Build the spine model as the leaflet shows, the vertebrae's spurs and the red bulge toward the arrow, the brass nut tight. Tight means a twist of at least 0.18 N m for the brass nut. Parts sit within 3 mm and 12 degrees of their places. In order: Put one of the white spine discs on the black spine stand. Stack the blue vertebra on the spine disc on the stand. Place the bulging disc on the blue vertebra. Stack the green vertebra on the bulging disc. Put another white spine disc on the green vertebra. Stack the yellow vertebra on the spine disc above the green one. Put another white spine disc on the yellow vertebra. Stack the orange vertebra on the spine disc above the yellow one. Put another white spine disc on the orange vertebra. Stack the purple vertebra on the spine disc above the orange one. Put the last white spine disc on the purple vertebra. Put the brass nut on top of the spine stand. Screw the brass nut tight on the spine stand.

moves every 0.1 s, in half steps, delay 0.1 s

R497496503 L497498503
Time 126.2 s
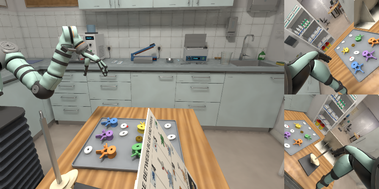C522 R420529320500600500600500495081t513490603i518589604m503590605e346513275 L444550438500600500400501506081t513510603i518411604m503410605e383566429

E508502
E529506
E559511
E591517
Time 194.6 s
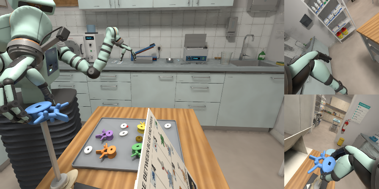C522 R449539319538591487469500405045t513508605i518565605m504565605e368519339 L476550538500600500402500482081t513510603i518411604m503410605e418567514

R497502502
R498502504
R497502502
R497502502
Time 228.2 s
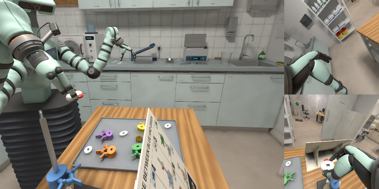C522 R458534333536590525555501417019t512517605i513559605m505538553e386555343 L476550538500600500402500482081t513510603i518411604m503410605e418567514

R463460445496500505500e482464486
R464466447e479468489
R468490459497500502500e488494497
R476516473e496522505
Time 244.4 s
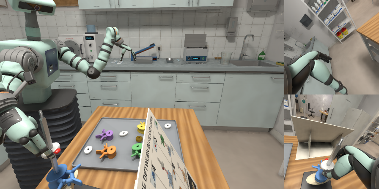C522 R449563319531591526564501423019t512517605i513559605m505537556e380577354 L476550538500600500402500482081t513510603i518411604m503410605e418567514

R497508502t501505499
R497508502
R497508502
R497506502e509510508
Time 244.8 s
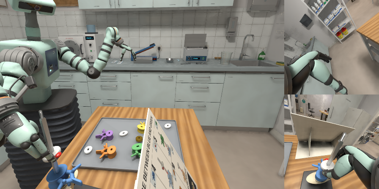C522 R449566319531591526564501423018t512517604i513559605m505537556e379579355 L476550538500600500402500482081t513510603i518411604m503410605e418567514

R497506502
R497508502
R497508502
R498508501
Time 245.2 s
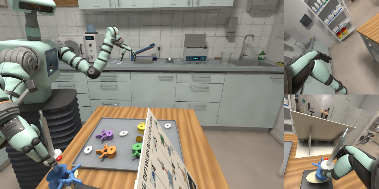C522 R449568319531591526564501423018t513518604i513560605m505537556e380581357 L476550538500600500402500482081t513510603i518411604m503410605e419567514

R498508501
R497508502
R497504502
hold
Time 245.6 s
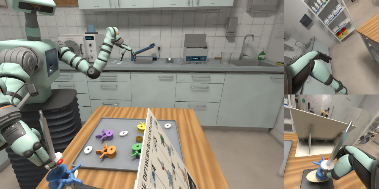C522 R449570319531591526564501423018t513517604i513560605m505537556e380582358 L476550538500600500402500482081t513510603i518411604m503410605e419567514

hold
hold
R497500502
R498504501
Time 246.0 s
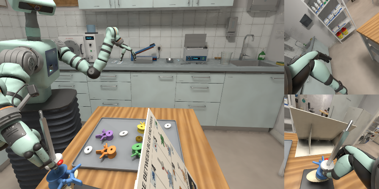C522 R449571319531591526564501423018t513517604i513560605m505537556e380582358 L476550538500600500402500482081t513510603i518411604m503410605e419567514

R498506501
R497506502
R497506502
R497508502
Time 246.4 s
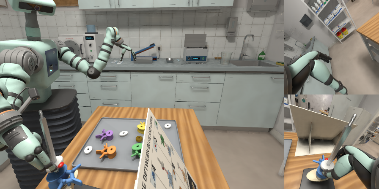C522 R449573319531591526564501423018t513517604i513560605m505537556e380584359 L476550538500600500402500482081t513510603i518411604m503410605e419567514

R497508502
R498508501
R498508501
R497508502
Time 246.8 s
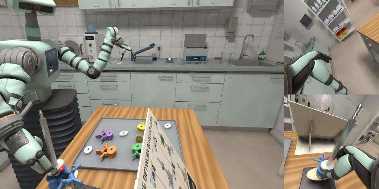C522 R449576319531591526564501423018t513517604i513560605m505537556e380585361 L476550538500600500402500482081t513510603i518411604m503410605e419567514

R497506502
R497502502
R498500501e508504507
R498500501
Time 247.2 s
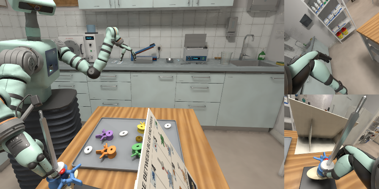C522 R449577319531591526564501423018t513517604i513559605m505537556e380586362 L476550538500600500402500482081t513510603i518411604m503410605e418567514

R497500502
R497502502t500505499
Rt500506499i501493499
R498496501t500507499i501492499m500500499
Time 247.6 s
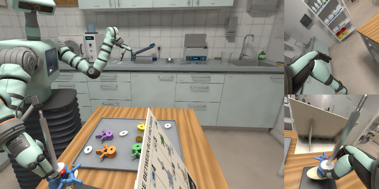C522 R449577319531591526564500423018t513517604i513559605m505537556e380587362 L476550538501600500402500482081t513510603i518411604m503410605e418567514

hold
Rm500501498
hold
hold
hold
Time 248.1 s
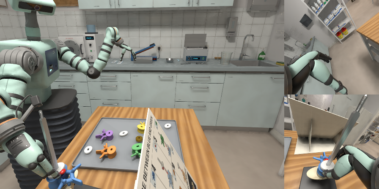C522 R449577319531591526564501423020t512517604i513559605m505538554e380586362 L476550538500600500402500482081t513510603i518411604m503410605e418567514

Rt500504499i500497499
Rt501500500i500499500
Rt500499500i500501500
Rt500498500i500502500
Rt500498500i500502500
Rt500497500i500503500
R497496502t500492500i500510500m500499503
Rt500494500m500500505
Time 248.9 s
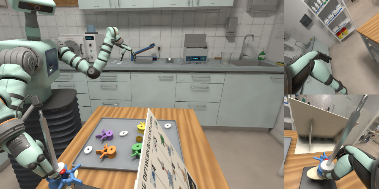C522 R450577319531591526564501423024t512514604i513562606m505538554e380586362 L476550538500600500402500482081t513510603i518411604m503410605e418567514

Rm500500505
Rm500500505
hold
hold
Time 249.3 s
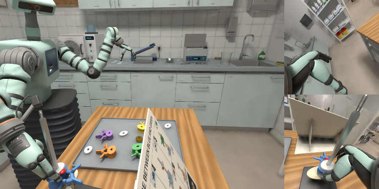C522 R449577319531591526564501423033t512509604i513571606m505537561e380586362 L476550538500600500402500482081t513510603i518411604m503410605e418567514

hold
hold
R493484498t500498500i499501500
R488470494t500497500i499502500
R484454489i500503500
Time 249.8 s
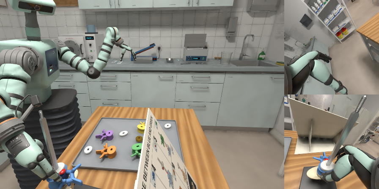C522 R449575319531591526564501423034t512508604i513571606m505537562e380585360 L476550538500600500402500482081t513510603i518411604m503410605e418567514

R483440488498496501500t500497500
R484424489498492504500t500497500i500503500e496444455
R488410491498490504500e499430450
R490402493496488505500t501496500i500503500e498420448
